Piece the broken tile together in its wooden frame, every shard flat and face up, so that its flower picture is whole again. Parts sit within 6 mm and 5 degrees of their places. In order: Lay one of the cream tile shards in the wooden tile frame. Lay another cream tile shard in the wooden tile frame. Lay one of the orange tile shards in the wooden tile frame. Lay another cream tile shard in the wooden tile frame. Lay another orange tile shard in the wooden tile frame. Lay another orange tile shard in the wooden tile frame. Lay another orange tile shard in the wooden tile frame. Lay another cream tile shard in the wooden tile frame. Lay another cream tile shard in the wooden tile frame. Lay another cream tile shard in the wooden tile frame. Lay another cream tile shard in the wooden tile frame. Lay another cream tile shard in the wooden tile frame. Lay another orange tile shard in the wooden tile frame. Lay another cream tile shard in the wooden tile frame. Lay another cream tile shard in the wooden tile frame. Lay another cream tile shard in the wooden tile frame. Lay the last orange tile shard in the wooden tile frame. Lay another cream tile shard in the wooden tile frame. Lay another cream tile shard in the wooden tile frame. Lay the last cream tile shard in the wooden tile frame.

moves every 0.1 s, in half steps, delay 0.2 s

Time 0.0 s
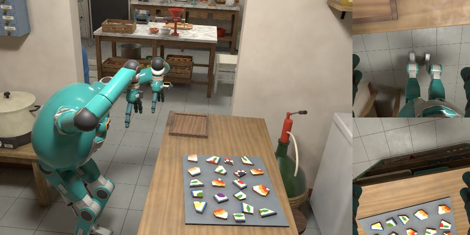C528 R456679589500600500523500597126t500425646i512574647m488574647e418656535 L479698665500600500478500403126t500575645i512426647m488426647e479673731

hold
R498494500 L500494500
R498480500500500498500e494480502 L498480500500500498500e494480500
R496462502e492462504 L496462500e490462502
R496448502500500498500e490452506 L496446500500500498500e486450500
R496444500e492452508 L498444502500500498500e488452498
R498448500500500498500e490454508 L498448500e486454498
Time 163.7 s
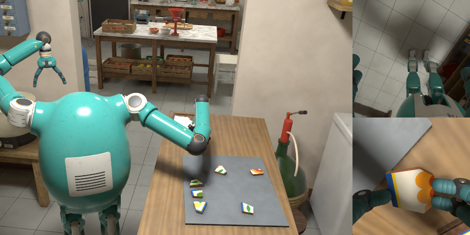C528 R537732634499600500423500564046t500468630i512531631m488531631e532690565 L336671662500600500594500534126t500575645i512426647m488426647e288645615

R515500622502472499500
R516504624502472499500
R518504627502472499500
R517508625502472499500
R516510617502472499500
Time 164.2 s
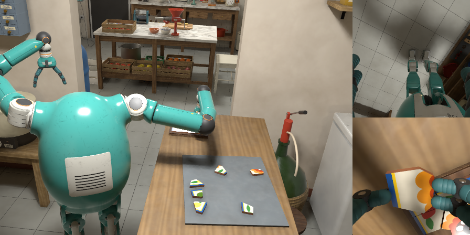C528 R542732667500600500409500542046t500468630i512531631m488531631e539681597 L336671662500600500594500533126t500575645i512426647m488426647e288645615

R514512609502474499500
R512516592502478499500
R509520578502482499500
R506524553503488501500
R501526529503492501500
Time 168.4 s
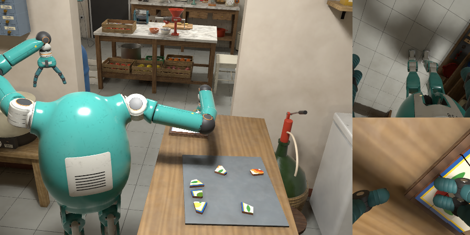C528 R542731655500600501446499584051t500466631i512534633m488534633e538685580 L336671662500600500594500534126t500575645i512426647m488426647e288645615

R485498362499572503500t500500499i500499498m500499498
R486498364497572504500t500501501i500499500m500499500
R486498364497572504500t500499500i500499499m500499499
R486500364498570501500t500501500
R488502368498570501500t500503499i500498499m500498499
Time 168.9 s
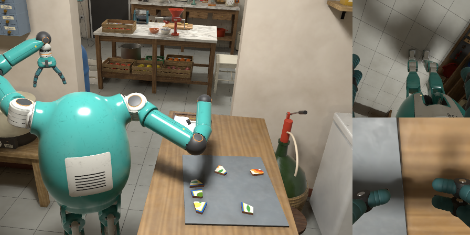C528 R539729617500600501511499599048t500467631i512532632m488532631e523689546 L336671662500600500594500534126t500575645i512426647m488426647e288645615

R488504368498572501500t500500499i500500499m500500499
R485504367498572501500
R485506367498570501500m500501500e381506431
R485508367498570501500e379516450
R485512367500570500500e385520465
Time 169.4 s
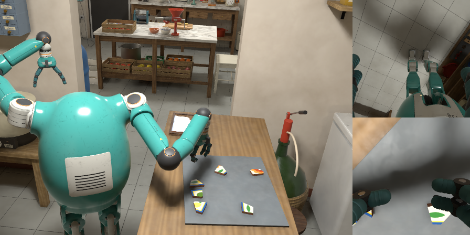C528 R535730580500600500571499570047t500467630i512531631m488531630e493690521 L336671662500600500594500534126t500575645i512426647m488426647e288645615

R485514365498570501500e393520477
R484518376498564501500e410518489
R486522395498554501500e429512497
R491528427498538501500
R497530462498520501500
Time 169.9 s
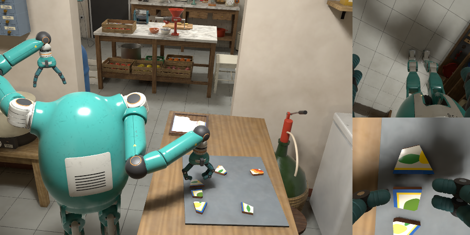C528 R531735546500600500599500516048t500467630i512532630m488532631e465695515 L336671662500600500594500533126t500575645i512426647m488426647e288645616

R499520485500508500500
R500508496499502498500
hold
hold
R504510500
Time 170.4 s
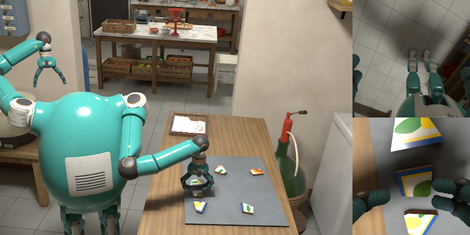C528 R530739540500600500600500506048t500467630i512532630m488532631e462697516 L336671662500600500594500533126t500575645i512426647m488426647e288645616

R509522500
R509526500
R504524500500498500500
R502518499
R499512498t500504500i500496500m500496500
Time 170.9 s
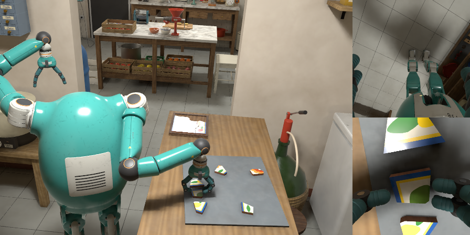C528 R532744540500600500600500506048t500467630i512532630m488532631e462699517 L336671662500600500594500534126t500575645i512426647m488426647e288645616

R500506500i500495500m500495500
Rm500495500
Ri500499500m500499500
Rt500505498i500498499m500498499
hold
Ri500497499
hold
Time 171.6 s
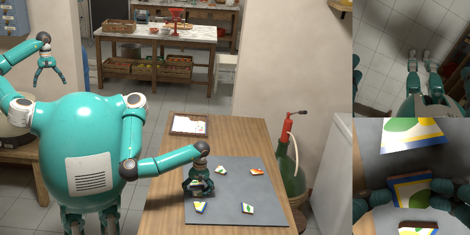C528 R532745540500600500600500507043t500469630i512530631m488529631e462699517 L336671662500600500594500533126t500575645i512426647m488426647e288645616

hold
R500498500
R500496500
R500492500
R501490502
R501484502
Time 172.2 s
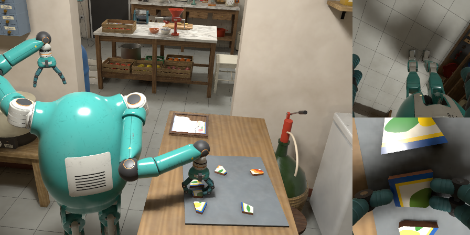C528 R532745540500600500600500507042t500470629i512529630m488529630e462699517 L336671662500600500594500533126t500575645i512426647m488426647e288645616

R502478504t500505499i500496499m500497499
R503478514
R505480529500502500500t500506498i500495498m500496499
R507482541
R507484550500502500500t500507497i500493498m500495498
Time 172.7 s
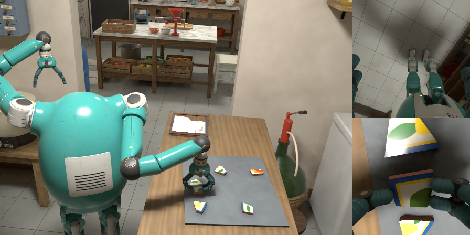C528 R533739544500600500600500506042t500470630i512530631m488529630e465697516 L336671662500600500594500534126t500575645i512426647m488426647e288645616

R508484561500504500500
R509486567t500508497i500493498m500494498e549514514
R510488575501502502500
R509490581501504502500
R507490586500504500500
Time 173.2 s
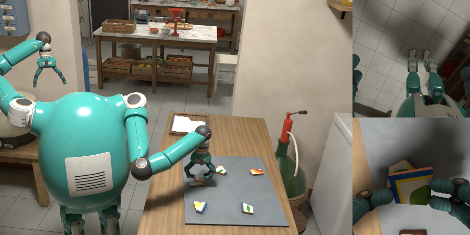C528 R535735561500600500600500504041t500471630i512529630m488528630e477699519 L336671662500600500594500533126t500575645i512426647m488426647e288645615

R507490590502504499500
R506492598502504499500e577500533
R504494603500504500500e583488537
R501496606500504500500e587484546
R501498611500504500500e590480556
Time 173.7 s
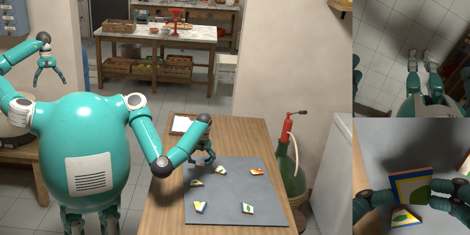C528 R536733586500600500600500500041t500471630i512529630m488528630e498699528 L336671662500600500594500533126t500575645i512426647m488426647e288645615

R500498618503506501500e591488571
R499496621503506501500e591476580
R496496623500506500500e585478592
R491498622500506500500e578474600
R489498626502506499500e569470604
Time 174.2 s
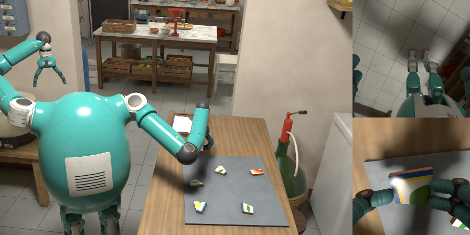C528 R536732615500600500600500495041t500471630i512529630m488528630e518695543 L336671662500600500594500533126t500575645i512426647m488426647e288645615

R488498624502506499500e556480613
R486498625502504499500e548468615
R483498624502504499500e537460616
R480500622503506501500e524468617
R477502621503506501500
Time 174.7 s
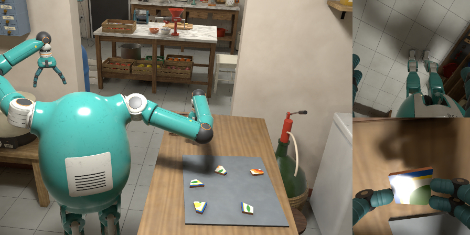C528 R532732653500600499599500490041t500471630i512529630m488528630e538685580 L336671662500600500594500533126t500575645i512426647m488426647e288645615

R475500622502506499500
R474504620500504500500
R472506614503504501500
R472506610503504501500
R474506600502504499500
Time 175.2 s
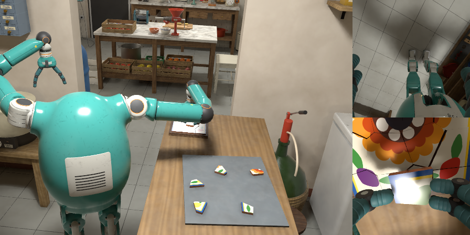C528 R526733683500600499599500485041t500471630i512529630m488528630e538679606 L336671662500600500594500534126t500575645i512426647m488426647e288645615

R475506588502504499500
R473508585503504501500e466502579
R471510586503504501500e458514583
R471508586
R468510585503502501500
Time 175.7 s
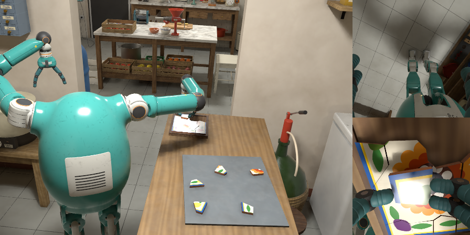C528 R519735709500600499598500480041t500471630i512529630m488528630e530676632 L336671662500600500594500533126t500575645i512426647m488426647e288645616

R468516580502504499500
R474518560
R484520535
R494516514
hold
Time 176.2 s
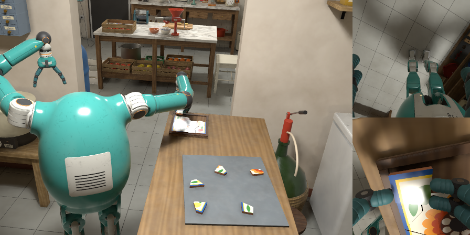C528 R512739729500600500597500477041t500471630i512529630m488528630e514684654 L336671662500600500594500533126t500575645i512426647m488426647e288645616

hold
hold
hold
R498498496497496499500
R496498493495494498500
R497500495
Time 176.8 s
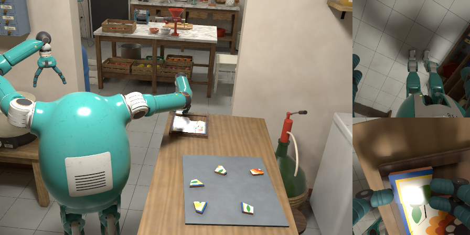C528 R511740729500600500598500478041t500471630i512529630m488528630e513685654 L336671662500600500594500533126t500575645i512426647m488426647e288645616

R498502496
R499504498
R500506500
R501508497
R502506495
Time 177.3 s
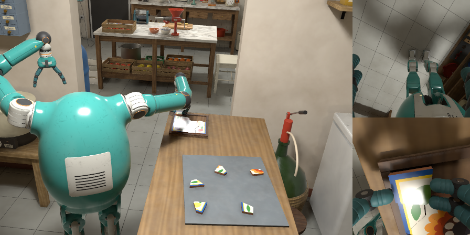C528 R511741728501600498598499480041t500471630i512529630m488528630e513685654 L336671662500600500594500534126t500575645i512426647m488426647e288645616

R500506496
R499506498
R500508500
R501510502t500506498i500495498m500496499
R498506501t500502500i500498500m500499500
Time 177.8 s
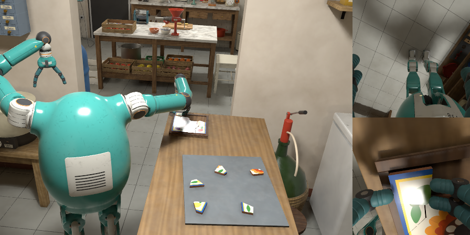C528 R511743727501600498598499480041t500471630i512529630m488528630e514686654 L336671662500600500594500534126t500575645i512426647m488426647e288645616

Rt500499500i500501500m500501500
Rt500493501i500505501m500505501
hold
Rt500497500
hold
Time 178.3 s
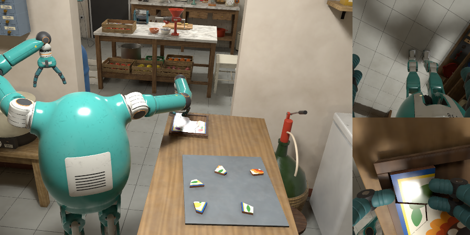C528 R511744727501600498598499480043t500470630i512530630m488529630e513686654 L336671662500600500594500533126t500575645i512426647m488426647e288645616

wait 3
R500494500
R502488499
R504480494500498504500
R506478481503496510500
R519480457507494514500
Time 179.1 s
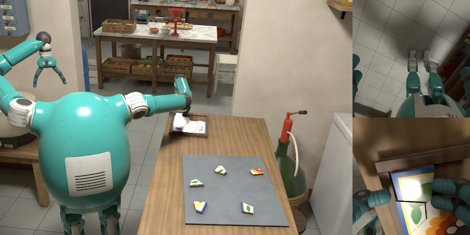C528 R511742727501600498598499480046t500468630i512531630m488531631e514685653 L336671662500600500594500534126t500575645i512426647m488426647e288645616

R526482436508490516500
R527482424509488513500
R524486421508488512500
R523488420507486510500e545500406
R526490418508486507500e534530407
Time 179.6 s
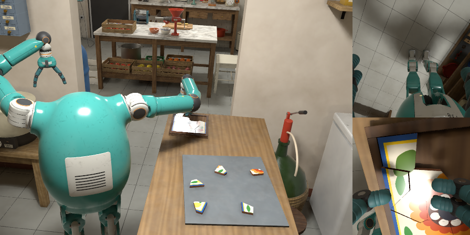C528 R516737712489599505599512489046t500468630i512531630m488531631e530678633 L336671662500600500594500533126t500575645i512426647m488426647e288645616

R534492407510486506500e532530397
R538490396511484504500e526522385
R540488387512482501500e519524375
R542486381511482499500
R544490373509482496500
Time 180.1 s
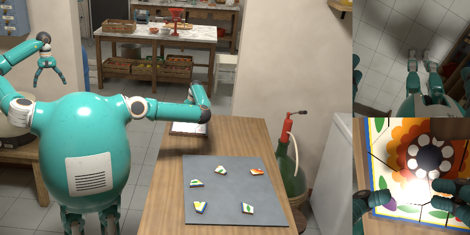C528 R523734690482598511598517503046t500468630i512531630m488531631e537684609 L336671662500600500594500534126t500575645i512426647m488426647e288645615

R544488373510480493500m500501500
R543492370508480489500
R540496373507480488500
R542496372507480488500
R544496371505480487500e445502389
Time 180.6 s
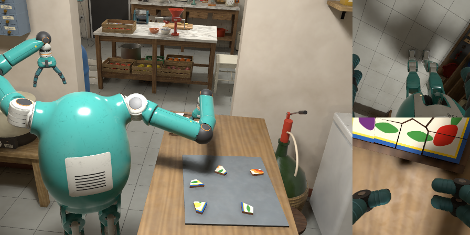C528 R536730653486597519597509524046t500468630i512531630m488531631e533690566 L336671662500600500594500533126t500575645i512426647m488426647e288645615

R543496370502480486500e437518404
R542498372499480485500t500499500i500501500e436512416
R542500372497478486500e439498421
R544502371496478487500e439508439
R544502371494480487500e441508449
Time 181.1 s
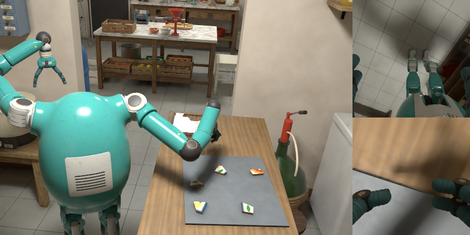C528 R547729621495597522591496540046t500468630i512531630m488531631e519692543 L336671662500600500594500533126t500575645i512426647m488426647e288645616

R544502371492480488500e449488451
R544502373490478489500e457478459
R544504373489478492500e465498475
R544504376488478495500e474498484
R542508377489478496500e481484480
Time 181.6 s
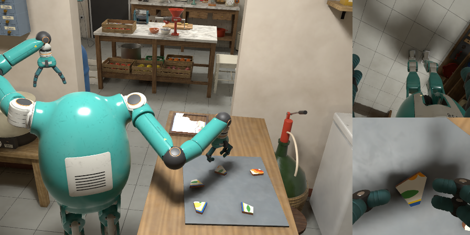C528 R561730581503599515579489560048t500467630i512532630m488531631e502691527 L336671662500600500594500533126t500575645i512426647m488426647e288645616

R543508374489478496500e489484487
R543510370488478499500e498494496
R544510371488478499500e510484502
R542512377489478501500e519472502
R538514387489480501500e526474507
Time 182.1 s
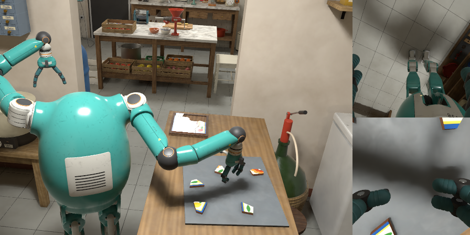C528 R572732546502600507565494576048t500467630i512532630m488531631e500688525 L336671662500600500594500534126t500575645i512426647m488426647e288645616

R534518405492484502500e529484514
R524520435494488501500e527498518
R514522466496494500500e517514516
R507518488e508516512
Re502510504
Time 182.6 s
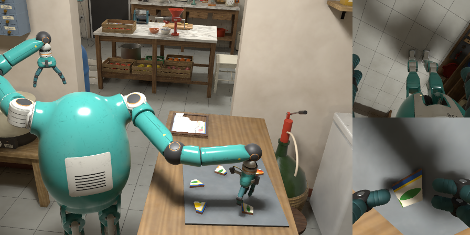C528 R580736521500600501553500585048t500467630i512532630m488531631e507685528 L336671662500600500594500533126t500575645i512426647m488426647e288645616

hold
hold
R501518502
R501536502
R501536502
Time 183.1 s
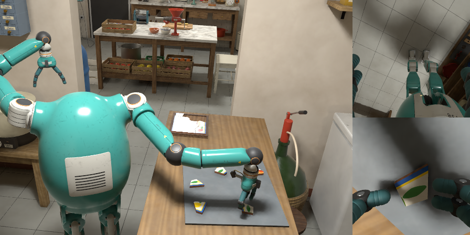C528 R581738520500600500553500585048t500467630i512532630m488531631e507687529 L336671662500600500594500534126t500575645i512426647m488426647e288645616

R500524500t500504500i500496500m500496500
Ri500495500m500495500
Rm500495500
R500502500i500499500m500499500
Rt500505498i500499499m500498499
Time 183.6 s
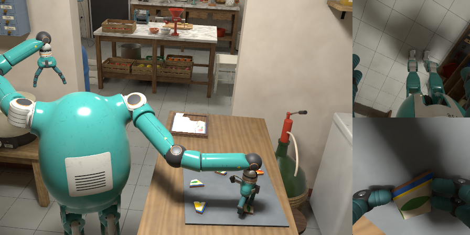C528 R581745520500600500553500585044t500469630i512529630m488529631e507689530 L336671662500600500594500533126t500575645i512426647m488426647e288645616

hold
Rt500506498i500498499
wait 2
R500500500
R500498500
R501494502
R501488502i500496499m500496499
R501482502
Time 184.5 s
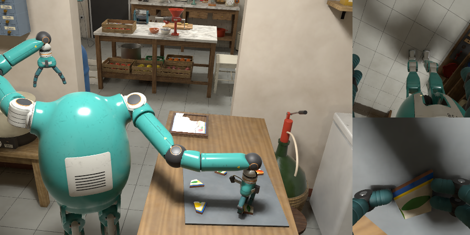C528 R581745520500600500553500585043t500470630i512530630m488530630e507689529 L336671662500600500594500533126t500575645i512426647m488426647e288645615

R500478504500502500500t500506498i500495499m500495499
R495478513500504500500
R492480524500506500500t500508497i500494499m500494498
R490482538500508500500
R487484551500510500500t500509497i500493498m500493498
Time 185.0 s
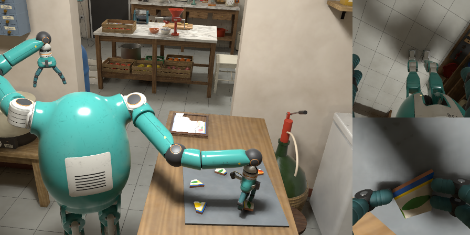C528 R581740522500600500554500584043t500470630i512530630m488530631e507688529 L336671662500600500594500534126t500575645i512426647m488426647e288645616

R484486562500514500500
R483486569501516502500
R481488574503516501500
R480490581502516499500t500509496i500492497m500492497
R475492586500518500500e503528514
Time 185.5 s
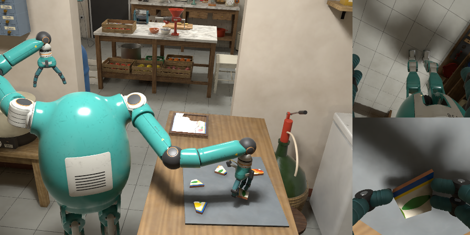C528 R576735538500600499564501576043t500470630i512530631m488530631e504691528 L336671662500600500594500533126t500575645i512426647m488426647e288645616

R474492591501520502500e510530520
R474492597501522502500e514530524
R474494605500522500500e520524528
R472494610500524500500e524504522
R470494615501524502500e531484518
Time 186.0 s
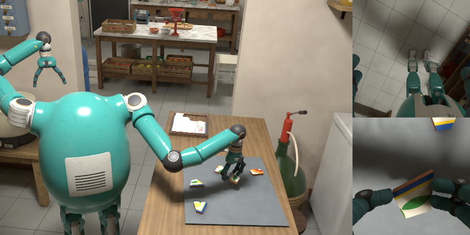C528 R570733563500600499578500563043t500470630i512530631m488530631e506699533 L336671662500600500594500533126t500575645i512426647m488426647e288645615

R468496621503526501500e537490531
R468498625503528501500e544490539
R469498627503528501500e550486547
R468498625500528500500e555480553
R467498623500528500500e556484564
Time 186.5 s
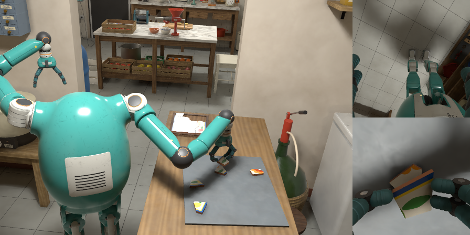C528 R562732593500600499589500545043t500470630i512530631m488530631e514696540 L336671662500600500594500534126t500575645i512426647m488426647e288646616

R467496623503528501500e553482572
R466498626503528501500e551480582
R468500625500528500500e549474590
R468500625500528500500e544480599
R468500625502528499500e538470599
